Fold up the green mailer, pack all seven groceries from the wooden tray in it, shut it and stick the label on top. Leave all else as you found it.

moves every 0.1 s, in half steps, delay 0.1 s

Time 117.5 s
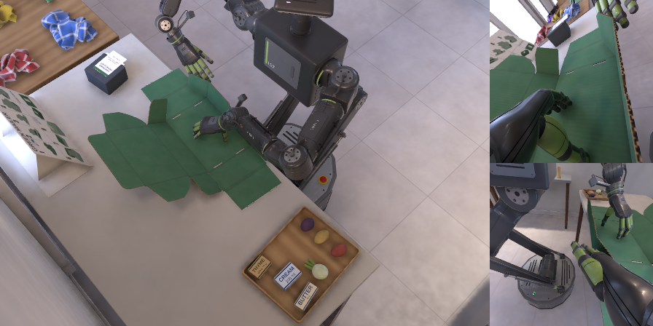C560 R464916609544586526541506409030t555604574i527645595m504653602r482645597l461622586e461825663 L476926528498600500594502465089t515506624i521402625m504401625r487401621l472402606e546861460

R444498478503498493500l500498501 Lt506482503
R446496478503498493500l499501498
R453494471503496491500l500501498
R464494463503496491500
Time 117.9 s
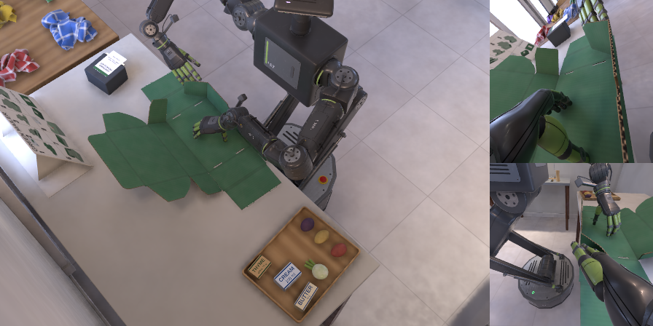C560 R452916604548583528544506410030t555604574i527645595m504653602r483644599l460622586e456837662 L476926528498600500593502465089t515506624i521402625m504401625r487401621l472402606e546861460

R476494461505498493500r499502498
R488492461505498495500m499501499
R498490462503496493500r499500500
R506490463503496493500r500499501
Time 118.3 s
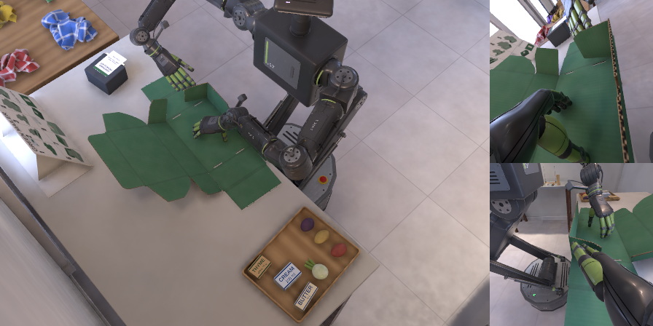C560 R448914597551580532546506412029t555604574i527645595m505651604r482646597l460623585e451851659 L476926528498600500593502464089t515506625i521402625m504401625r487401621l472402606e546861460

R515492465503498495500m499502498 Lm501504502
R521494468503498495500m499503497
R524496474503498495500 Lt505483502
R525498478503498495500m500503497
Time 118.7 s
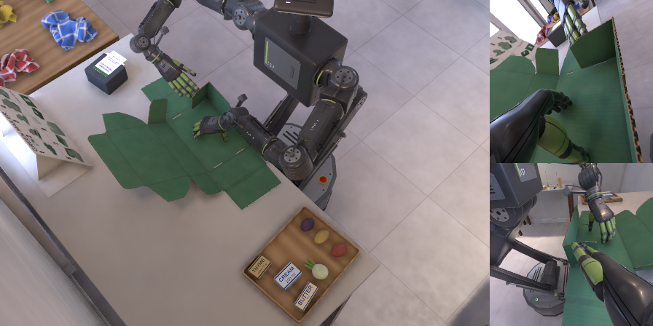C560 R452912590554577535548506413030t555604574i527645595m504653603r482645598l460623585e449859655 L476926528497600500593502464089t515506625i521402625m504401626r487401621l472402606e546861460

R523498480501498496500
R522500484501498496500
R513500492m500502497
Rm500502497 Lm500504501
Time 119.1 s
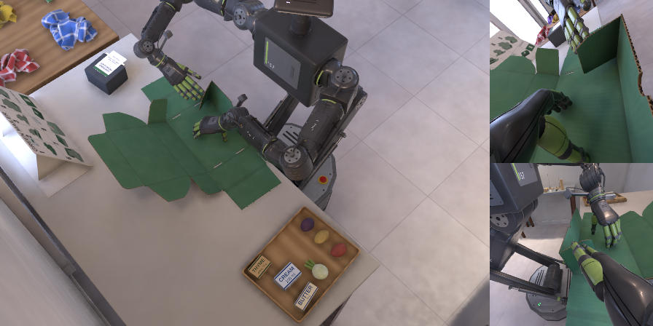C560 R457912587555575537550506413031t555604574i527645595m504655601r482645598l460623585e449862653 L476926528497600500593503465089t515506624i521402625m504401626r487401621l472402606e546861460

hold
Rm500499501
Rm501498503
R498500502m501497503
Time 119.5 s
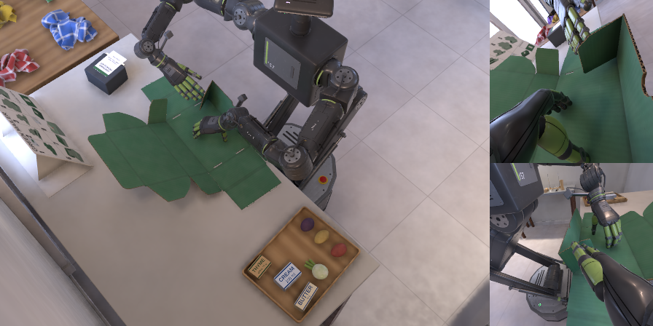C560 R457912587555575537550506413031t555604574i527645595m504656599r482645598l460623585e449862653 L476926528497600500593503464090t515506624i521402625m504402626r487401621l472402606e546861460

R488500516m501498503
R478498530
R473498537m500499501
R468498543m500498501
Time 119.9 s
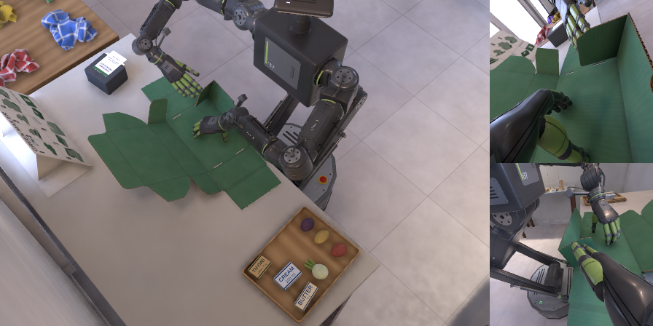C560 R454912592555575537550506413030t555604574i527645595m505654602r482645598l460623585e449860655 L476926528497600500593503464090t515506624i521402625m504402626r487401621l472402606e546861460

R460498555498498502500m500498501
R455502564495496507500m500501499
R463510558490492514500 Lm500503500
R473518549485488519500
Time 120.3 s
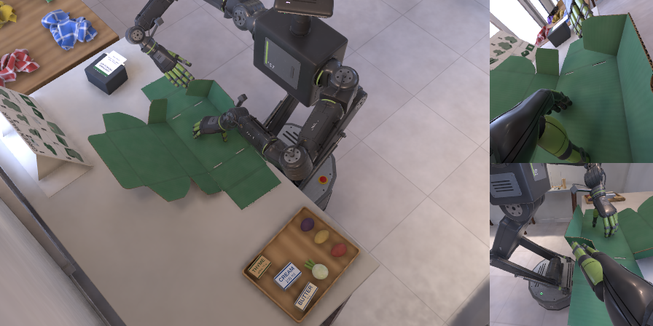C560 R445913604552578535551505414030t555604574i527645595m505653602r482645598l460623585e451853658 L476926528497600500593503464090t515506624i521402625m504402625r487401621l472402606e546861460

R480524540481486521500
R483524537481486521500
R483524537481486521500
R483524537481486521500
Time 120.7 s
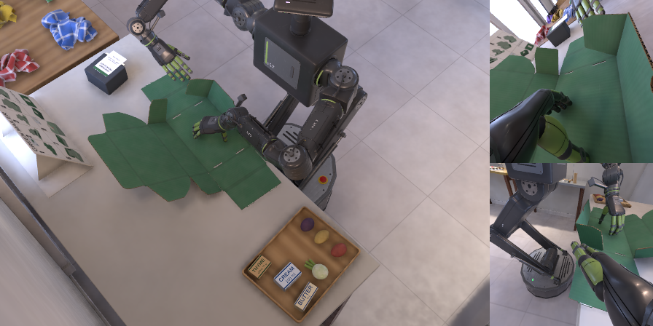C560 R440918613536589528559501419030t555604574i527645595m505653602r482645598l460623585e453843660 L476926528498600500593502464089t515506624i521402625m504401625r487401621l472402606e546861460

R482524537481486521500 Lt505483501
R482522539481486521500 Lm501504502
R482524539481488519500
R484526539483488519500
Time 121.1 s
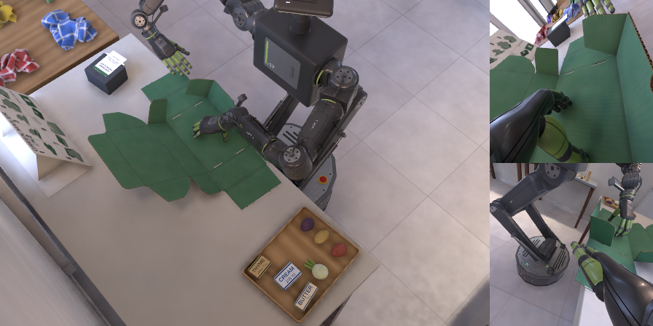C560 R436924621520597517567500426030t555604574i527645595m505653602r482645598l460623585e456836662 L476926528498600500593502464090t515506624i521402625m504401625r487401621l472402606e546861460

R484526541483486521500 Lt504482502
R482524541481486521500
R482524541481486521500
R484532539481486519500 Lt504482503
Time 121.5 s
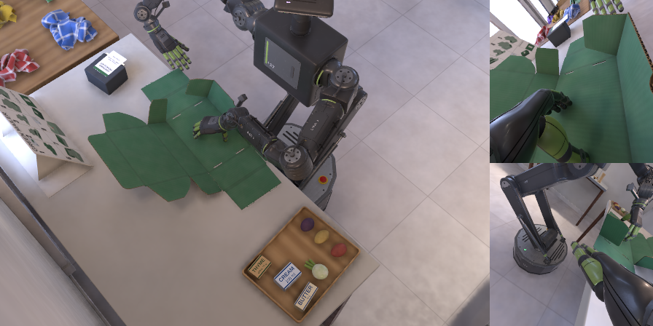C560 R431930630504600504574500432030t555604574i527645595m505653602r482645598l460623585e458833663 L476926528497600500593502465090t515506624i521402625m504401625r487401621l472402606e546861460

R488544530483488519500 Lt505481503
R496556513486490516500
R507560483
R516556461498498502500 Lm500505501
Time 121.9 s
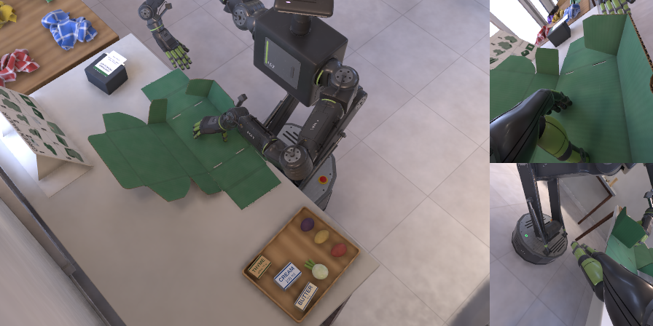C560 R429940635491599492579502438030t555604574i527645595m505653602r482645598l460623585e458835664 L476926528497600500594502465089t515506624i521402625m504401625r487401621l472402606e546861460

R520536458
R515514469
R507502483
hold
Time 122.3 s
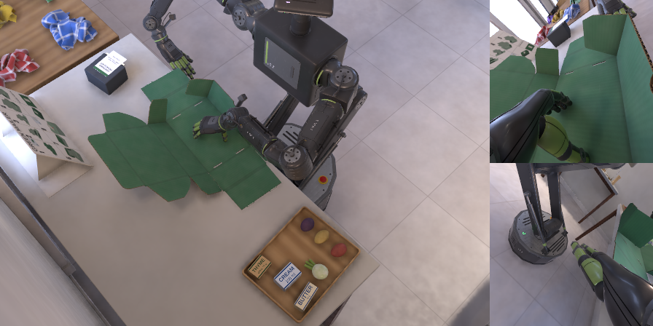C560 R433947628491599492579502439030t555604574i527645595m505653602r482645598l460623585e456840663 L476926528498600500593502465089t515506624i521402625m504401625r487401621l472402606e546861460

Rl500500501 Lm501505501
hold
R498496498
R496484499l500500499
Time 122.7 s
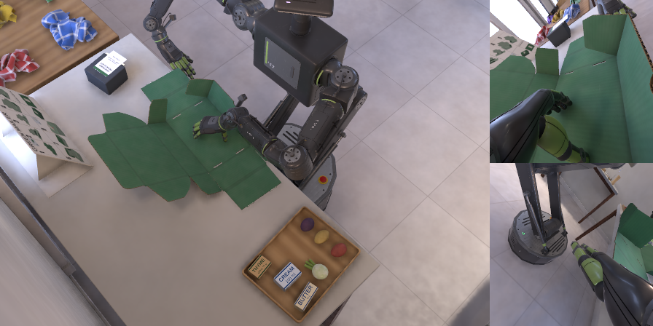C560 R433947627491599492579502439030t555604574i527645595m505653602r482645598l460623585e456841663 L476926528498600500593502465089t515506624i521402625m504401625r487401621l472402606e546861460

R494470499l499501498 Lt505480502
R496464501
R496460501l499502498
R496446499502498498500l500502497
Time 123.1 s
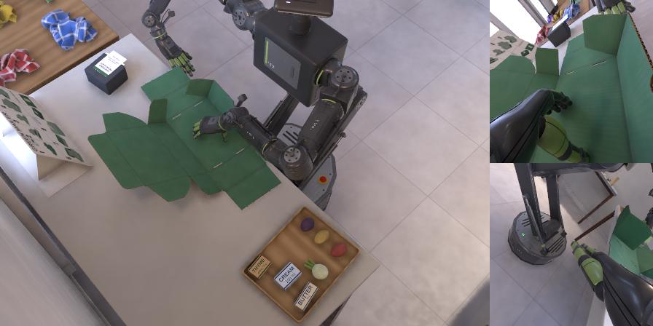C560 R432941628491599492579502439030t555604574i527645595m505653602r482645598l460622587e457837664 L476926528498600500594502465089t515506624i521402625m504401625r487401621l472402606e546861460

R495432493501500496500l500500499
R491432483503502493500l500499501e510468498
R487438470505504491500l500500499e501480494
R483442456504506489500l500501500
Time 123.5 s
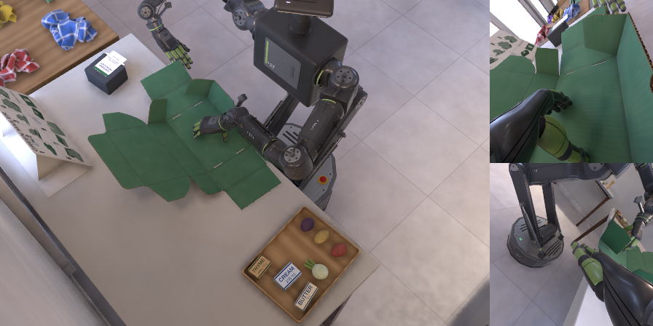C560 R431928626494600493579501439030t555604574i527645595m505653602r483644598l460622586e460830664 L476926528498600500594502465089t515506624i521402625m504401625r487401621l472402606e546861460

R485444444504506489500
R490448433504506489500r499501499
R497456426502504490500 Lt505481503
R502472425501500492500l500500499
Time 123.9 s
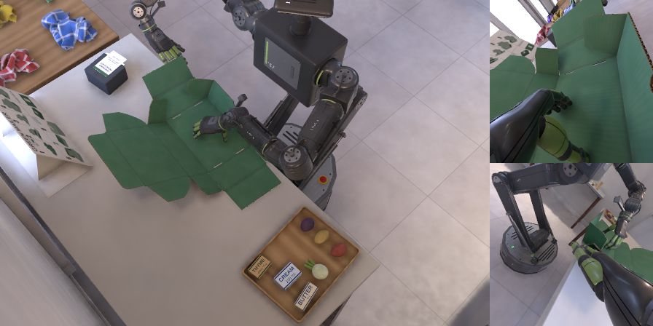C560 R429916614501600497576497435030t555604574i527645595m505653603r483644598l460623585e459830663 L476926528498600500594502465089t515506624i521402625m504401625r487401621l472402606e546861460

R509488428499498494500l500499500 Lm501506502
R518504432497496496500
R521512442495496497500m499501498r500501499
R515508465m499502498l500501500
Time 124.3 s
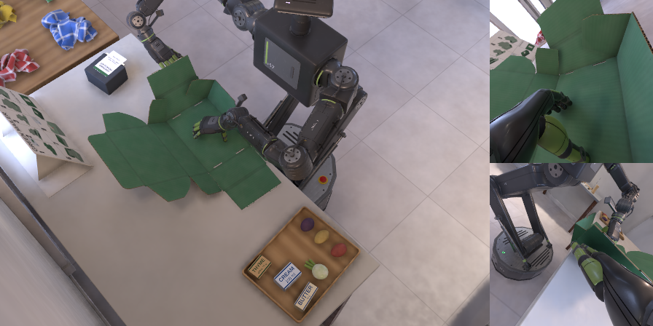C560 R432915599506600496577493437030t555604574i527645595m505652603r482645598l460622585e455838662 L476926528497600500594503465089t515506625i521402625m504402626r487401621l472402606e546861460

Lt504482502
Rm499502498r500501499 Lm500505501
Rm498502497r500501499l500500499
R503502491m498501498r500500499l500499500
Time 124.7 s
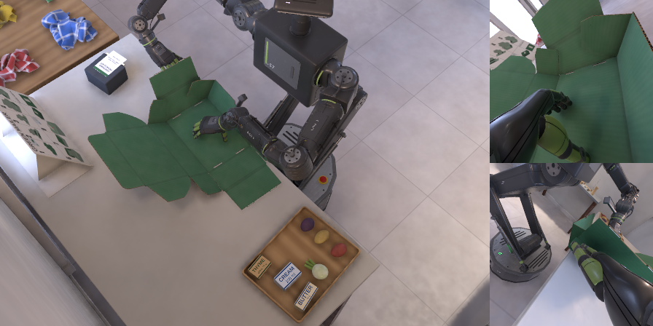C560 R433915597506600495578492437030t555604574i527645595m505653603r482645597l460623585e454841661 L476926528497600500594503465089t515506624i521402625m504402626r487401621l472402606e546861460

R514508472500498498500m498502497r500499500
R525514456497496496500r499499500l500499501 Lm500505500
R527516453500494498500r499498502l499502497
R524514458502496498500m500499502r500499501
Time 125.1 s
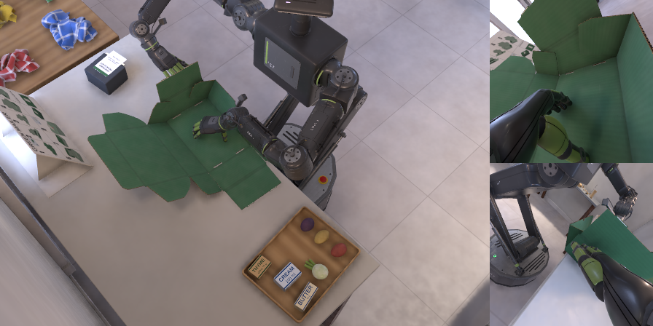C560 R436917591509599492579488439033t555604574i527645595m503659594r482645596l461620589e453845660 L476926528497600500594502465089t515506624i521402625m504402625r487401621l472402606e546861460

R521512466502498498500m501496505
R518510475500500500500m501495507 Lm501505501
R513506482m500494508r500500501l500502497
R510504486m500493509 Lt505482502
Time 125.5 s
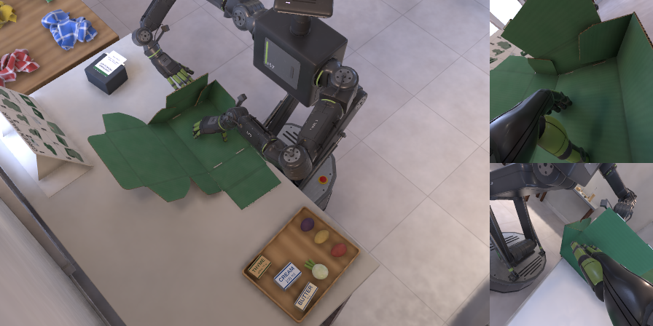C560 R440918584511599491579485440033t555604574i527645595m504660593r482645597l460621588e451851659 L476926528498600500593502465089t515506624i521402625m504401625r487401621l472402606e546861460

Rm500492510
Rm500492510
R502506500m500492510 Lm501505502
Rm500491511
R499508504m500490512
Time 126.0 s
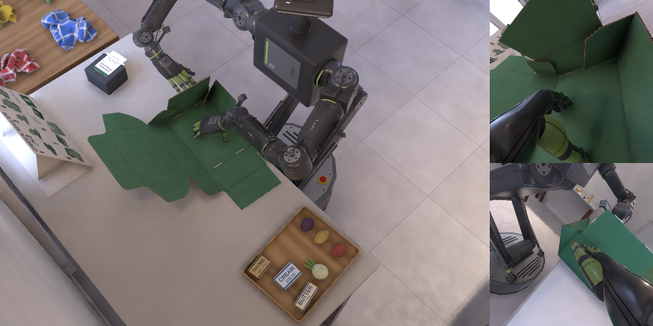C560 R441918583512599490579485441032t555604574i527645595m505658596r482645598l461620588e451851658 L476926528498600500594502465089t515506624i521402625m504401625r487401621l472402606e546861460

R488508516m500489513
R480506525m499492508
R475504532m499494505
R470504539m500504496r500500499
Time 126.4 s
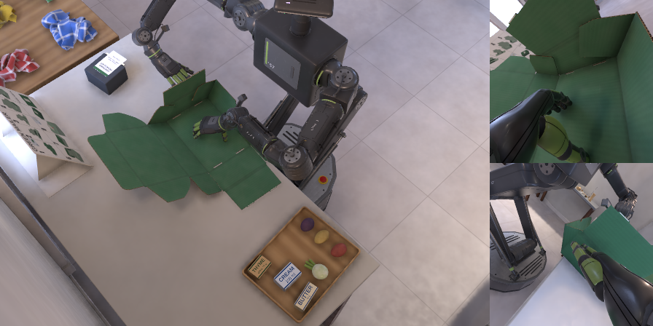C560 R439919586511599491579486440027t555604574i527645595m505647609r482645598l461620588e452850659 L476926528497600500594502465089t515506624i521402625m504401625r487401621l472402606e546861460

R461502551m500508492
R452498558
R449496563m500504495r500501499
R451488560
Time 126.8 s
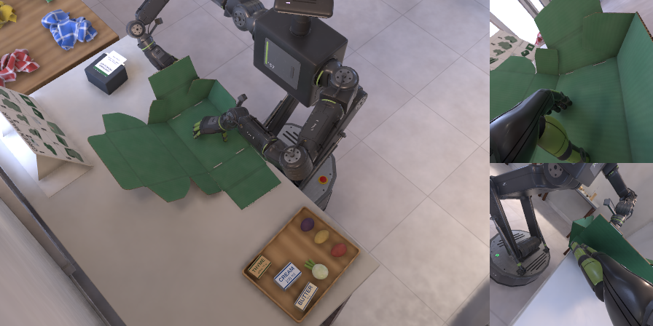C560 R431919597510599492579487440029t555604574i527645595m504652604r482644597l461620588e453847660 L476926528497600500594502465089t515506624i521402625m504401625r487401621l472402606e546861460

R454474558m500501499
R461458551 L508530497
R468442539 L510524496
R476432530506504501500 L512516496
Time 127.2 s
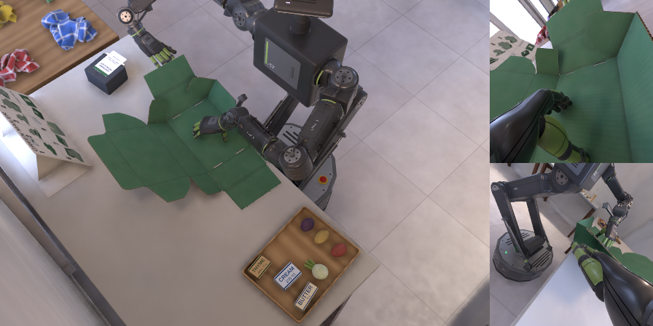C560 R421914610510599491579487440030t555604574i527645595m504654602r482645597l461621588e453844660 L476926528497600500594502465089t515506624i521402625m504401625r487401621l472402606e546861460

R485424519509508503500 L512510498
R495418507510512502500 L512502500502500502500m500507500
R505418493513516504500e517450505 L510496500t504487501
R510426488513516504500e519450503 L506492501t504491500m499501499
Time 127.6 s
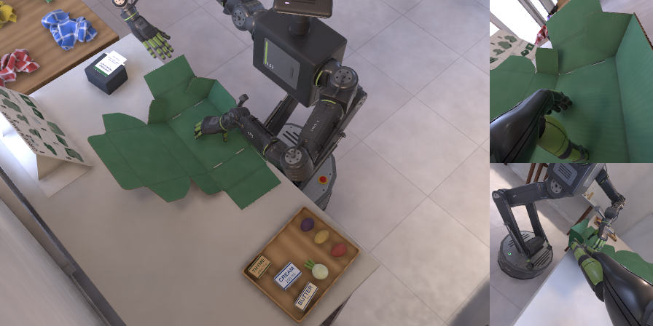C560 R417898615509600496576491436030t555604574i527645595m504654602r482645597l461621588e456837662 L478926528498600500593502465080t515499625i521402625m505404626r487401621l472402606e547861459

R511442490510514502500 Lt502498500m500496499
R507462493506508501500 L504496499t498511499
R503482495502504502500 Lt496514499m500496500
hold
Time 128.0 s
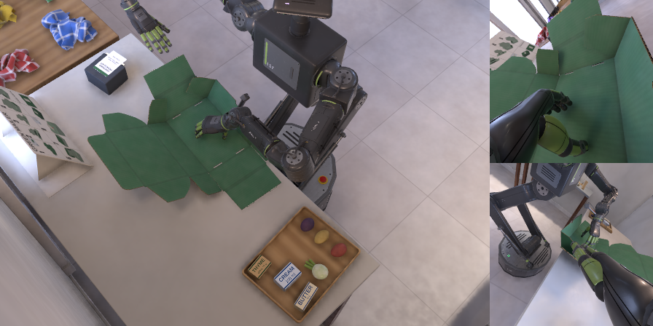C560 R418885613506600503569498428030t555604574i527645595m504654602r482645597l461621588e459829662 L478925528497600501593503465075t519492626i521402625m504403625r487401621l472402606e548861459

R502498500 Lt498506499
Lt499503499
hold
hold
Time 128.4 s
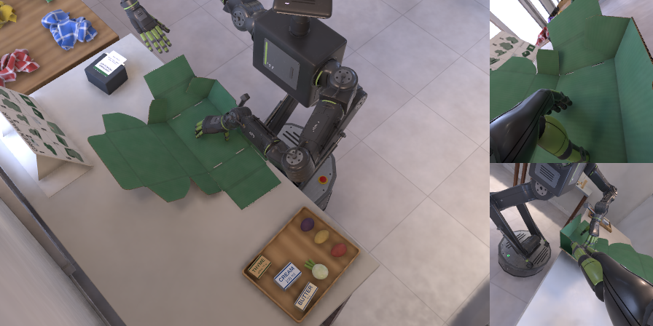C560 R418885613506600503569498428030t555604574i527645595m504654602r482645597l461621588e459828663 L478925528497600501594503465087t515504625i521402625m504401625r487401621l472402606e548861458

R506496501
hold
hold
hold
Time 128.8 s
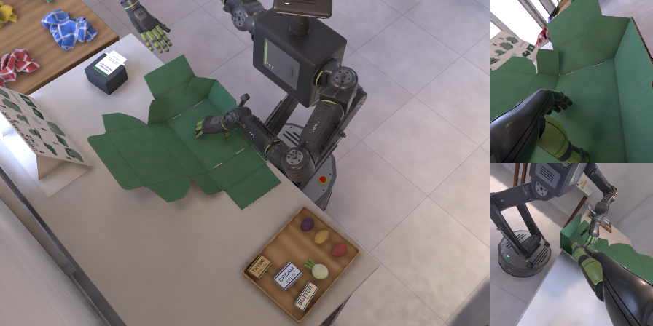C560 R419885613506600503569498428030t555604574i527645595m504654602r482645597l461621588e460828663 L478925528497600501594503465088t515505624i521402625m504401625r487401621l472402606e548861458

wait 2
R504498497 L502498498
R503498495 L501498496 B499499500
R503498495 L503498493 B498498500
R503498495 L503498493 B498497500
R503498493 L503498495 B498497500
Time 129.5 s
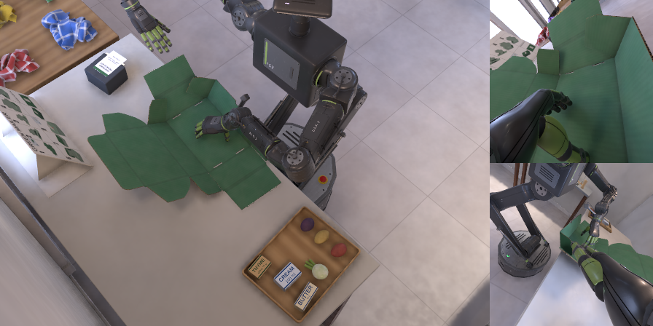C560 R419885613506600503569498428030t555604574i527645595m504654602r482645597l461621588e459828663 L478925528497600501594503465088t515505624i521402625m504401625r487401621l472402606e549861459

R503498491 L503500491 B497497500
R504498489 L502500490 B497496500
R506496489 L504498487e504488497 B497496500
R504498489 L504498487 B497495500
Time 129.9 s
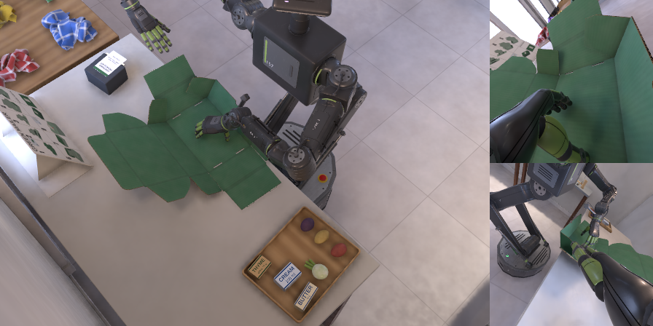C560 R419885613506600503569498428030t555604574i527645595m504654602r482645597l461621588e459829665 L478925528497600501593503465088t515505624i521402625m504401625r487401621l472402606e549861460

R502498486 L502498488 B496495500
R504498485 L504500487 B496495500
R504496485 L504496485 B495494500
R506496485 L506496485 B495494500
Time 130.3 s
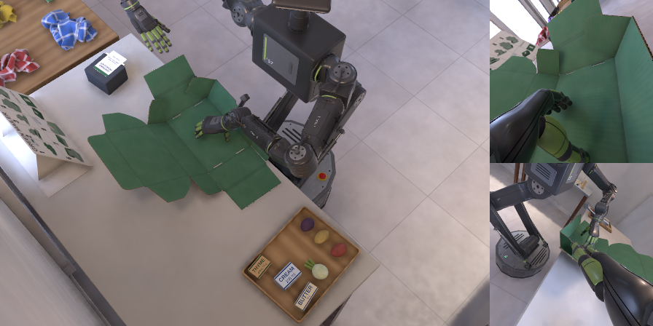C560 R419885613506600503569498428030t555604574i527645595m504654602r482645597l461621588e457830667 L478925528497600501594503465088t515505624i521402625m504401625r487401621l472402606e551859461

R506498485 L504498485 B495494500
R505498483 L503498483 B495493500
R503498481 L505500481 B494493500
R503498481 L505498481 B494493500
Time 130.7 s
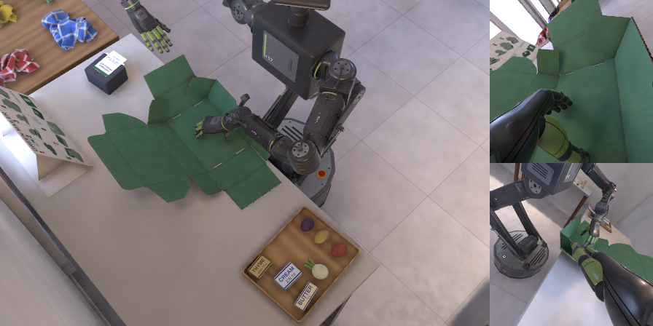C560 R419885613506600503569498428030t555604574i527645595m504654602r482645597l461621588e455832670 L478925528497600501593503465088t515505624i521402625m504401625r487401621l472402606e553858464

R505498481 L505498481 B494492499
R507496481 L505498479 B494492500
R505498481 L503498479 B494492500
R505498479 L503498479 B494492500
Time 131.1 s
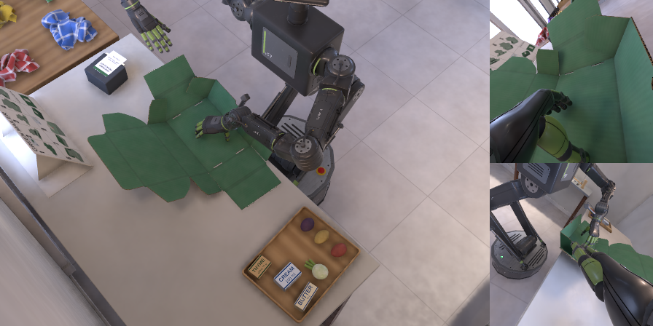C560 R419885613506600503569498428030t555604574i527645595m504654602r482645597l461621588e453835673 L478925528497600501593503465088t515505624i521402625m504401625r487401621l472402606e555857467

R505498477e489530494 L505498479 B494492500
R505498479e489526492 L505498479 B493492500
R505496479 L505498479 B493492500
R505496481 L505498481 B493492500
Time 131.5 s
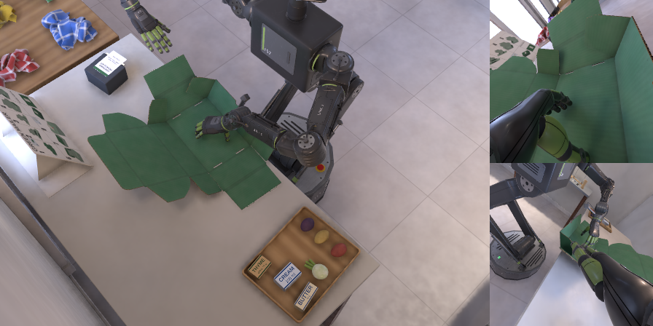C560 R419885613506600503569498428030t555604574i527645595m504654602r482645597l461621588e451841676 L478925528497600501594503465088t515505624i521402625m504401625r487401621l472402606e558856470

R505498479 L505498479 B494492500
R505496479 L505498477 B494492500
R505498479 L505498479 B493492500
R505498479 L505498481 B493492500
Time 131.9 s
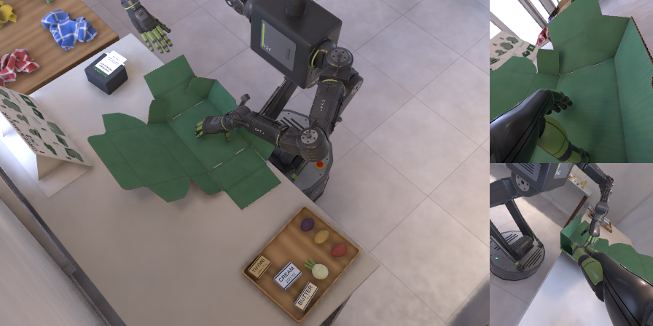C560 R419885613506600503569498428030t555604574i527645595m504654602r482645597l461621588e449836678 L479925528497600501593503465088t515505624i521402625m504401625r487401621l472402606e560854473

R505496481 L505498481 B494492500
R505496481 L503498479 B494492500
R503498479 L503498479 B494492499
R505498481 L505498481 B494492499
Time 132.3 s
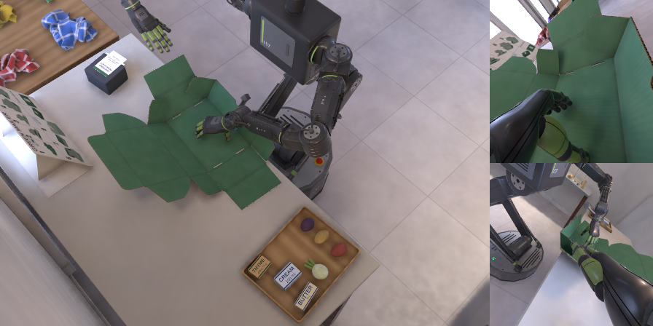C560 R419885613506600503569498428030t555604574i527645595m504654602r482645597l461621588e447832680 L479925528497600501594503465088t515505624i521402625m504401625r487401621l472402606e562853477

R505498483 L505498483e506486497 B494493500
R505498483e494486489 L505498483e504486499 B495493501
R505496483 L505498483e504492499 B495493500
R503494481 L501498484e504496499 B495494500
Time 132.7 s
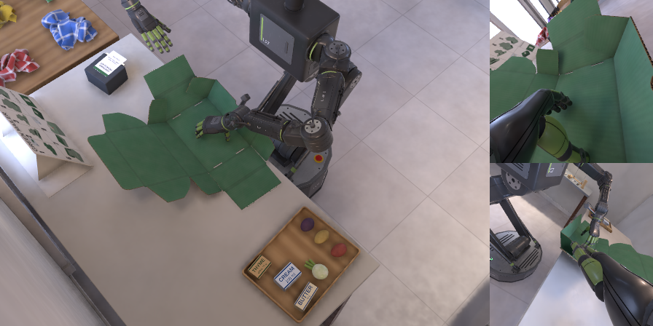C560 R419885613506600503569498427030t555604574i527645595m504654602r482645597l461621588e446829681 L479925528497600501593503465088t515505624i521402625m504401625r487401621l472402606e563851480

R504502485 L504502485e504500499 B495495500
R504496487 L504496485e504496499 B496494500
R504496489 L504498487e502496500 B496494500
R502498490 L502498490e502498500 B496495500
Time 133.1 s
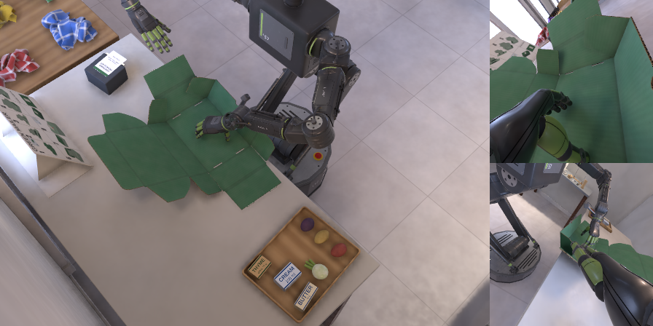C560 R419885613506600503569498428030t555604574i527645595m504654602r482645597l461621588e444825682 L479925528497600501593503464088t515505624i521402625m504401625r487401621l472402606e564850483

R504498489 L502498490e506500497 B496496500
R506496489 L504496489 B497496500
R505496491 L507498491 B498497500
R503496491 L503496491 B498497500
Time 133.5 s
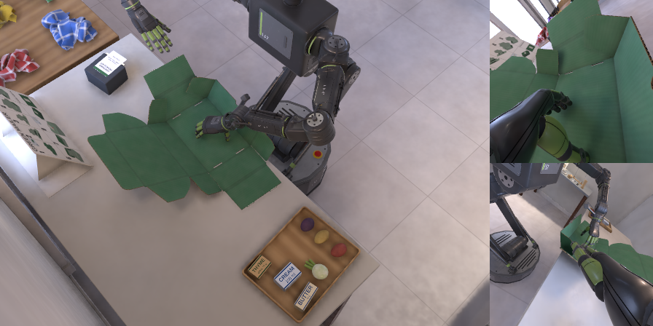C560 R419885613506600503569498427030t555604574i527645595m504654602r482645597l461621588e443826683 L479925528497600501593503465088t515505624i521402625m504401625r487401621l472402606e565850485

R503500493 L501500494 B498498500
R503498495 L503498495 B498498500
L504498497
R504496497 B499499500
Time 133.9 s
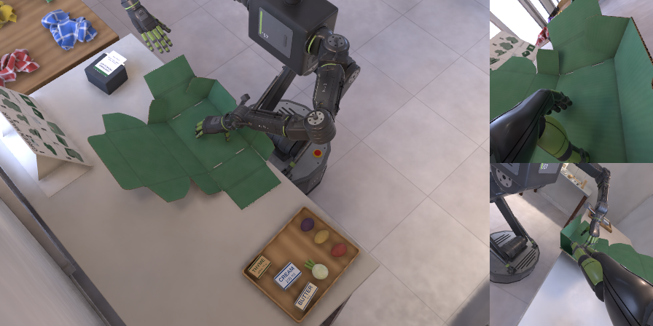C560 R419885613506600503569498428030t555604574i527645595m504654602r482645597l461621588e443825683 L479925528497600501593503465088t515505624i521402625m504401625r487401621l472402606e566849486

hold
hold
R502496500 L504498499
R504490499 L516498498
